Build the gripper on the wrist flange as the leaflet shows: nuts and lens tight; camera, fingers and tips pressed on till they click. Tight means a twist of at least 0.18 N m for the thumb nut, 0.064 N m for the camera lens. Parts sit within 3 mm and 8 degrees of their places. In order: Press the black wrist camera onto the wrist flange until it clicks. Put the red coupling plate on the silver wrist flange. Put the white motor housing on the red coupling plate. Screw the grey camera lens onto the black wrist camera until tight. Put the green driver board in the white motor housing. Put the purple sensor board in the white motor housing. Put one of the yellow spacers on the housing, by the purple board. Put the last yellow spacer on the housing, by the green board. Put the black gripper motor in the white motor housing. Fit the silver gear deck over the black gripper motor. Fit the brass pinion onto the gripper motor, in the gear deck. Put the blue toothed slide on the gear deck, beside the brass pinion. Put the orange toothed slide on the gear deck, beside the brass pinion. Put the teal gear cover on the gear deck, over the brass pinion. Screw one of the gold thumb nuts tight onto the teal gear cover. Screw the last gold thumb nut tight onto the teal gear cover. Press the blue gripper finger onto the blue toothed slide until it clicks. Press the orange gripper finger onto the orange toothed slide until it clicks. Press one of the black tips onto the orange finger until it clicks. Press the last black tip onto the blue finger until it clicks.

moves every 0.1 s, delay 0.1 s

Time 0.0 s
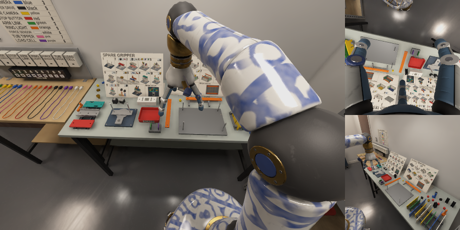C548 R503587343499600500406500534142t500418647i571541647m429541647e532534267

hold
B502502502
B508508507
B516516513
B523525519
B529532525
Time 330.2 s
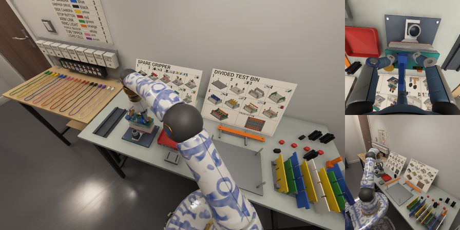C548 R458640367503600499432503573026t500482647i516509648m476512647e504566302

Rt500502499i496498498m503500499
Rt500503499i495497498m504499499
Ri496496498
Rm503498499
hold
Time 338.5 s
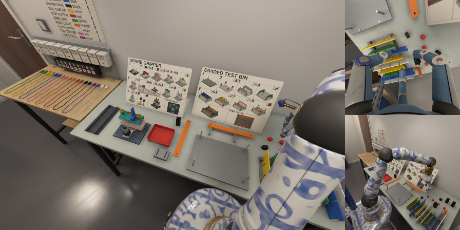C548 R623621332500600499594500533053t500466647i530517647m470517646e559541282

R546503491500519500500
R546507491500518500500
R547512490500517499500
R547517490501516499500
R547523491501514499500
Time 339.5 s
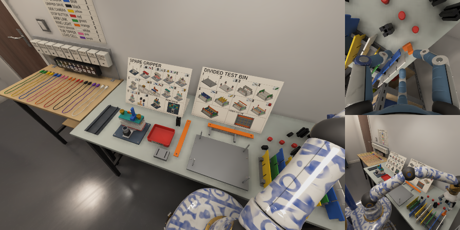C548 R672640322499600499598500481053t500466647i530517647m470517646e595569293

R513516498501500499500
hold
hold
hold
hold
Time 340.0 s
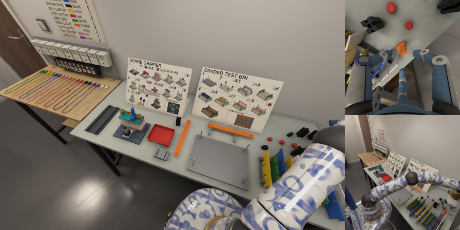C548 R677646321500600500598500480053t500466647i530517647m470517646e601576292

R500500500
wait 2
R496501500499495500500t500501500i498499500m502499500
R493504501499491500500t500506499i492496498m507496498
R495512501500494500500t500502500i498499500m502499500
R499520500500498500500t500506498i493496498m507496498
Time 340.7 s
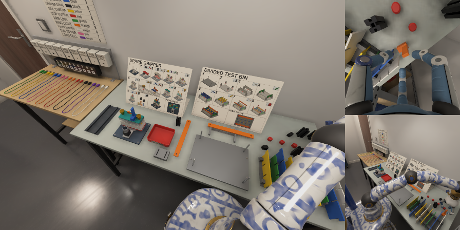C548 R676647321500600500599500488045t500469646i526515646m474515646e600575293

R500524499t500499501i502501501m498501501
R500525500t500498501
R500525500
R500523500
R500518500
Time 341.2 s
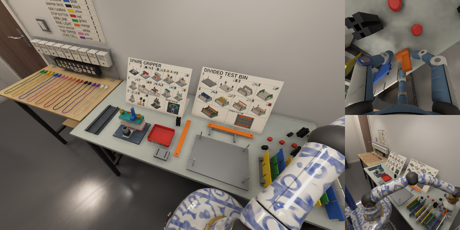C548 R676661321500600499599500489047t500468647i527516647m473516646e601578294

R500512500
R500506500
hold
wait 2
Rt500512500i496498500m507496501
hold
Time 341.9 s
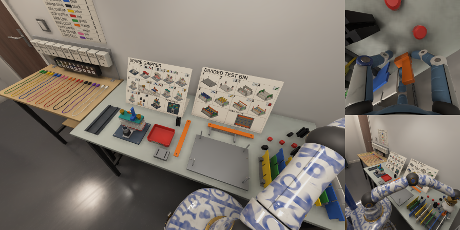C548 R676665321500600499599500489047t500468647i527516647m473516647e601580295

Rt500512500m508496501
Ri498499500m508495499
hold
Rm505497499
Rt500502499m507496498
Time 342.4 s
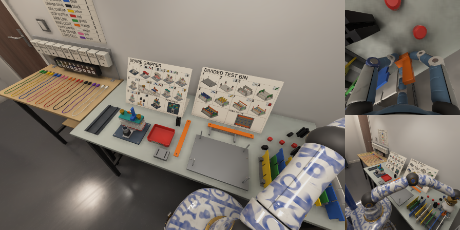C548 R676665321500600499599500489028t500482647i523514647m482510647e601580295

Rt500502498m509495497
Rt500503497m510493495
Rt500504497i498499499m510493494
Rt500505497m510492494
Rt500507498i497499499m509492494
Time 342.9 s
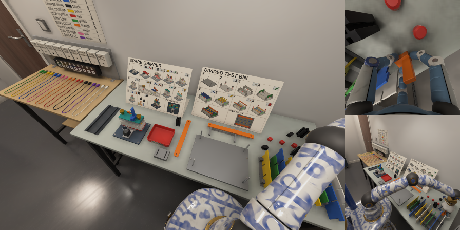C548 R676665321500600499599500489026t500481646i524513647m485509647e601580295

R500499500
R500496500
R500491500
R500484500
R500476500e497494500
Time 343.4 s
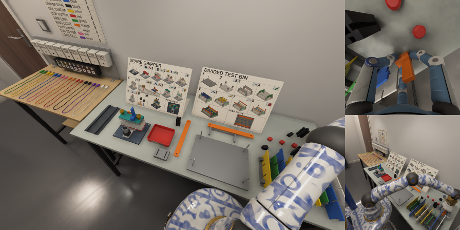C548 R676663321500600499599500489026t500482647i524513647m486509646e601579295

R500468499
R499464500
R499466500
R499473500
R500484500
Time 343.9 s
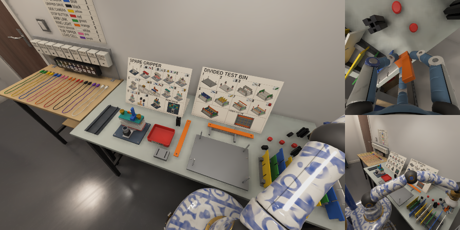C548 R676647321501600500599499489026t500482647i524513647m486509646e599574293

hold
hold
hold
hold
B500507500
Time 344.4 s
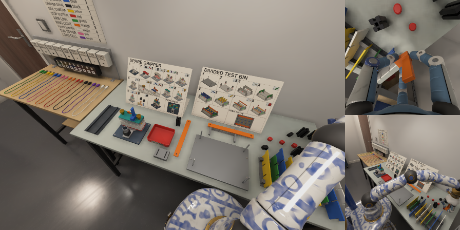C548 R676643321500600499599500489026t500482647i524513647m486509646e599574293

B500519500
B500531500
B500541500
B500548500
B500551500
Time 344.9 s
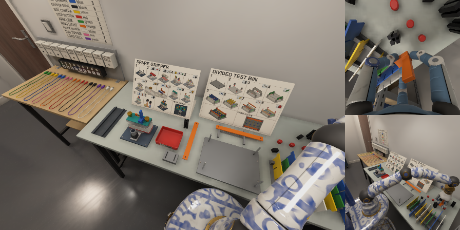C548 R676643321500600499599500489026t500482647i524513647m486509646e602574292

B500550500
B500546500
B500537501
B501526500
B501512500
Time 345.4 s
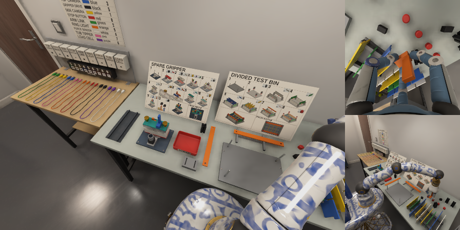C548 R676643321501600499599499489026t500482647i524513647m486509646e601574292

hold
hold
hold
hold
hold
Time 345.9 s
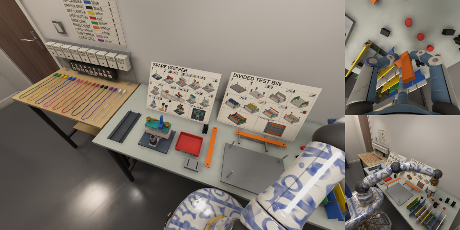C548 R676643321500600499599500489026t500482647i524513647m486509646e599574292

R500482500
R499464500
R499453499500498500500
R498449500500496500500
R490451502500494500500
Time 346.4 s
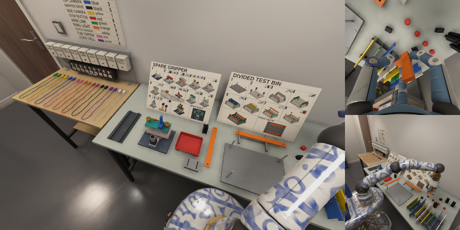C548 R675627321501600500600499491026t500482647i524513647m486509646e600572290

R478457504500491501500
R464473508499487501500
R453490511499484501500
R447498512500480500500
R446499511500477500500
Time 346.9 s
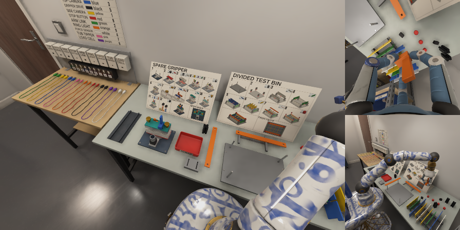C548 R658613325501600500599499514026t500482647i524513647m486509646e588559289

R447499511499476501500
R447500512499475501500
R447500512499474501500
R447499512499473501500
R448499512499474501500
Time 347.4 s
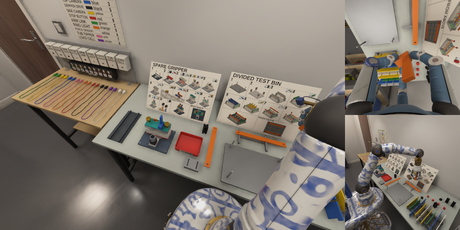C548 R626613332501600500578499562026t500482647i524513647m486509646e563541281

R447499512499474501500
R447499512499474501500
R447500512499474501500
R448500512499474501500
R448500513499473501500
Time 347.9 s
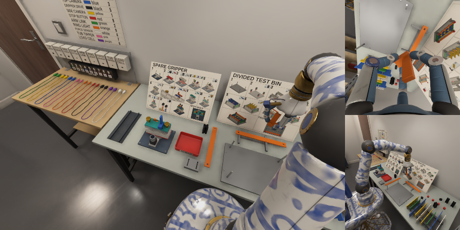C548 R600612338502600499544500590026t500482647i524513647m486509646e554536273

R447499513500473501500
R447500512500474501500
R447500511499474501500
R448500512499474501500
R448499512499474501500
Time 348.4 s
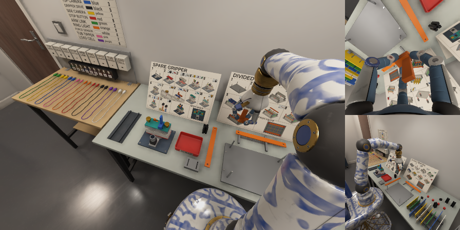C548 R571613345502600499494501600026t500482647i524513647m486509646e547534269

R447499512499474501500
R447500513500474501500
R447500513500474501500
R447500512499473501500
R447500512499473501500e486505513
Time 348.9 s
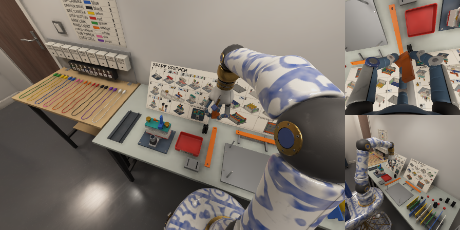C548 R542612352502600498447502585026t500482647i524513647m486509646e542535272

R447500512500474502500
R447500512500474501500
R447500512500474501500
R447500512500474501500
R447500512500474501500
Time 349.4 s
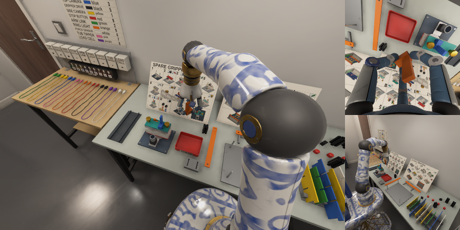C548 R513612358502600498413502549026t500482647i524513647m486509646e535539280

R447500512500475501500
R447500512500477501500
R448501512500480501500
R449506511500484501500
R454515510500487501500
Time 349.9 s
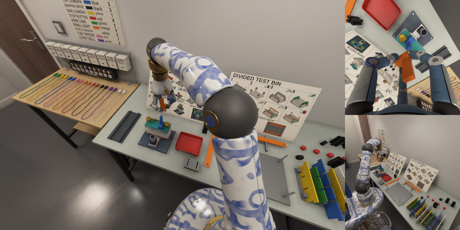C548 R484613365502600498400502508026t500482647i524513647m486509646e524548294

R470531507500490501500
R486545504501493501500
R496545502501496501500
R500538500
R502522500
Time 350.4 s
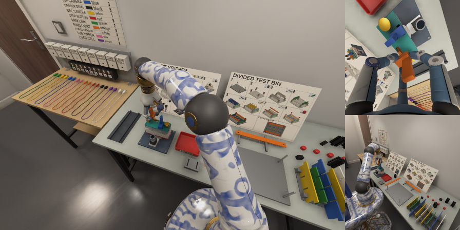C548 R472632367501600497400501493026t500481647i524513647m486509646e516558301

R502507500500500500500
hold
hold
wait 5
R499500500
hold
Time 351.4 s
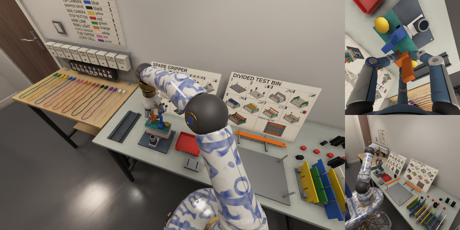C548 R473636367501600498400501493026t500481647i524513647m486509646e517558302

hold
hold
R500500499499498499500
R500500499498497499500
R499501500499498499500
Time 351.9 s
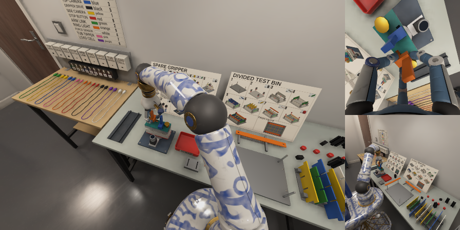C548 R473636367502600496400502491026t500481647i524513647m486509646e516559302

R500502500
R500503499
R500503500
R500504500
R500505500
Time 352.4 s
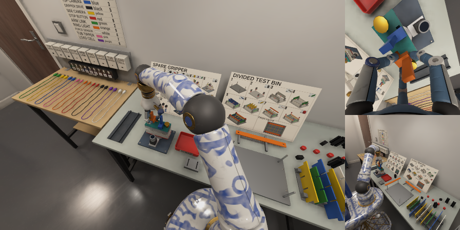C548 R472637367503600496401502490026t500481647i524513647m486509646e516560303

hold
R500501500
hold
hold
R501500500
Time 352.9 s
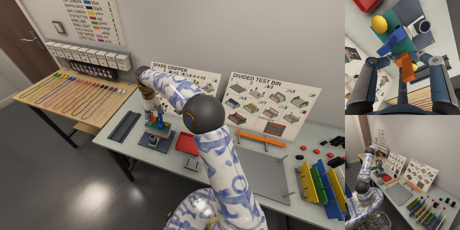C548 R472639367503600496401502490026t500481647i524513647m486509646e516560303

R501502500
R500504500
R500505500
R500505500
R500504500
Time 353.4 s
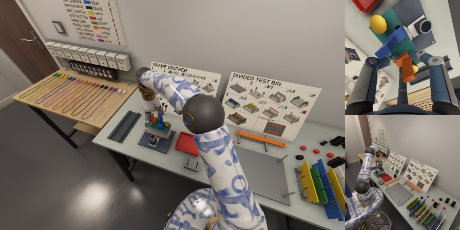C548 R472640367503600496401502490026t500482647i524513647m486509646e515560304

R500505500
hold
Rt500502500i498501500m498499502
R500502500t500503500m497499502
R500500500t500504500i497501500m496498503
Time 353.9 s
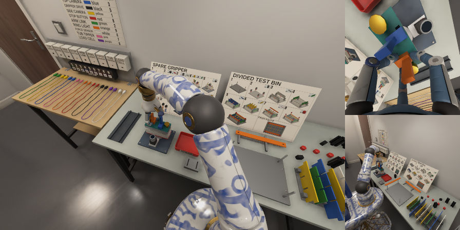C548 R472641367503600496401502490027t500481647i524513647m485510647e515560304

R500499500t500506499m497496502
R500499500t500507498i497499500m498495501
R502499500t500507497i498498500m500494499
R504500499
hold
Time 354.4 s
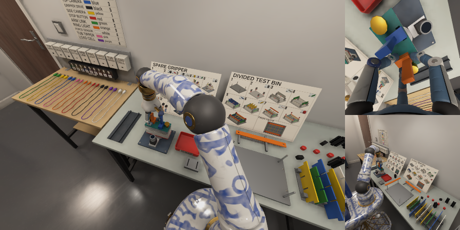C548 R473640367503600496401502490027t500483648i522515647m483510649e516560303

hold
hold
Rt500504498i496496498m507496497
hold
hold
Rm505495497
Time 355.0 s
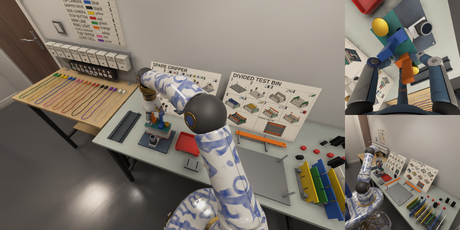C548 R474640367503600496401502490026t500483647i522514647m484511648e516559303

R500499500
R500498500
R500497500
R500496500
R500495500
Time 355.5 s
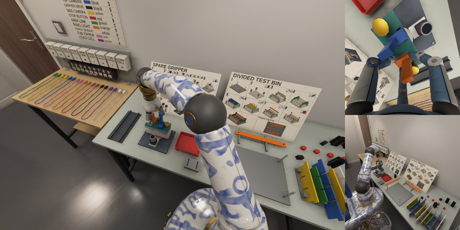C548 R474640367503600496401502490026t500482647i522513647m484510648e516559303

hold
R500496500
Ri496499499
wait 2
Rt500503499i498499499m502497499
Rt500499500i500499500m500499500
Ri501500500m499500500
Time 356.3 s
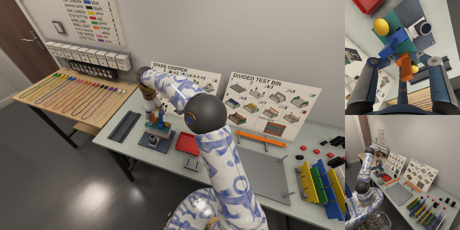C548 R473639367503600496401502490026t500482647i522514647m484510648e516559303

Rt500499500i502501500m498501500
Rt500498500
Rt500497500i503502500m497502500
Rt500490499i507504499m492504499
Rt500490499m492504499
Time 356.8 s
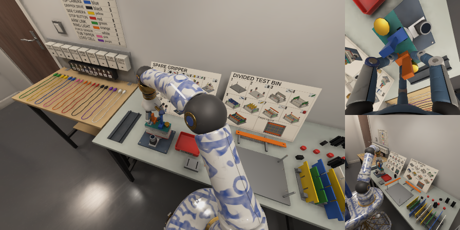C548 R473639367503600496401502490032t500479648i525515647m482512648e516559303

Rt500493499i504502500
Ri500499500
R501497500i498498500
R501491500i496498500
R500482499
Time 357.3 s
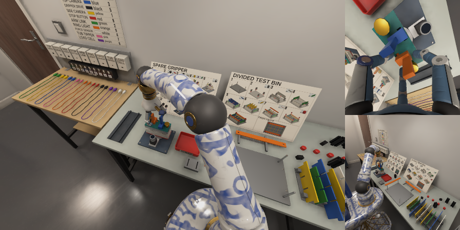C548 R474638367503600496401502490047t500469647i529517647m474516647e516559303

R500473499
R500468499t500501500
R500467500
R500475500
R500489500
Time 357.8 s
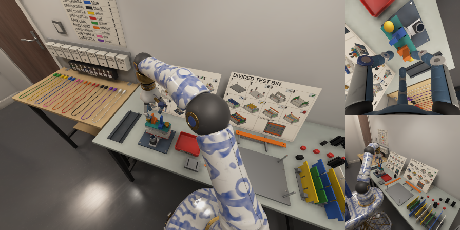C548 R474624367503600496401502490045t500470647i526515647m474516647e517557301

hold
hold
hold
R514493496t500503500i498498500m503498499
R530488493500501500500t500505500i496497500m505497499
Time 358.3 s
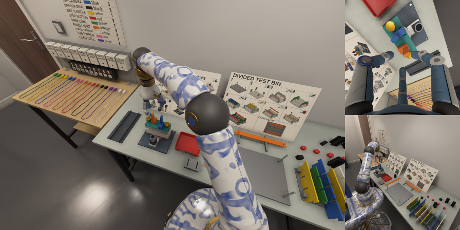C548 R474621367503600496401502490045t500470647i526515647m474516647e517557301

R543489491500502500500t500502500i498499500m502498500
R548495490500503500500t500502499i497498499m503498499
R550498489500505500500t500501500i498499500m501499500
R552499488500507500500t500502499i497498499m503498499
R552499489500508499500e517484478
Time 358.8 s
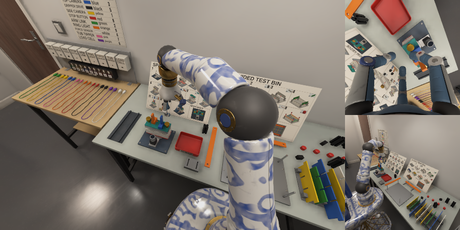C548 R498618361502600497400502496035t500475646i522513646m478513646e529545291

R551499489500509499500t500500501i500500501m500500501
R550499488500510500500t500500501i498499500m501499500
R552500489499511499500t500501500
R551500489500511499500t500501500i501501500m499500500
R551500489500512499500t500499500
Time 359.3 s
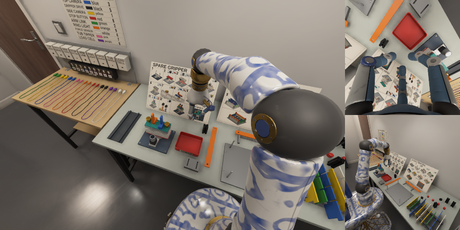C548 R526618355502600497401502515031t500476646i520511646m480511646e539538279

R551499488500512499500t500499500
R551500489500511500500
R551500489500511500500
R551499489500511499500
R551499489500511499500
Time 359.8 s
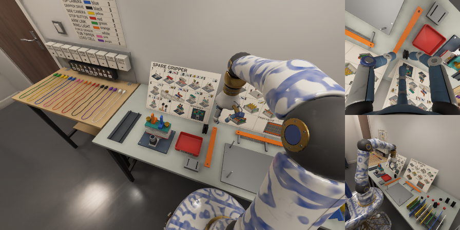C548 R554618349501600498407501536034t500475646i522513646m478512646e545535272

R551500489500511499500
R551500489500511499500
R551500488500511500500
R551500488500511500500
R551500489500511499500
